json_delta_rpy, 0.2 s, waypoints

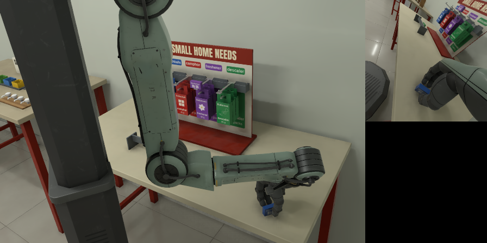R 379 6 787, 0 -1 -100, 2 100 -1, 32, tips 19 31 148, 30 81 150, 8 82 150, -13 49 80. Base. Camera -78 -659 1522, 26 84 -47, 94 -34 -9

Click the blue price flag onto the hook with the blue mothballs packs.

{"arm": {"position": {"x": -0.1, "y": 0.2, "z": -0.3}, "thumb": {"thumb_x": -0.2, "thumb_y": -0.3, "thumb_z": 0.0}, "index": {"index_x": 0.0, "index_y": -1.5, "index_z": 0.0}, "middle": {"middle_x": 0.0, "middle_y": -0.1, "middle_z": 0.0}, "ring": {"ring_x": 0.0, "ring_y": -0.3, "ring_z": -0.3}}, "base": {"forward": 0.1, "left": 0.0, "turn_left": 0.0}}
